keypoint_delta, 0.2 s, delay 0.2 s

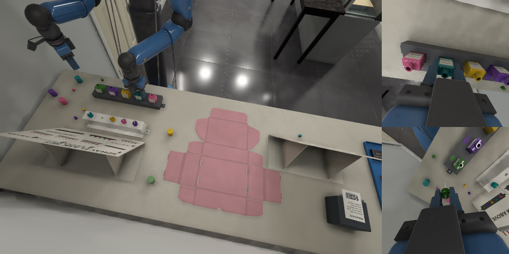R -507 633 617, 0 100 1, 63 1 -78, 21. L -227 764 554, 0 100 0, -98 0 19, 37. Base. Camera 827, 5 90 44, 100 -6 0

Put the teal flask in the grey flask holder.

R500500500506500493495500507 L500505500485499502515499497 B500500500
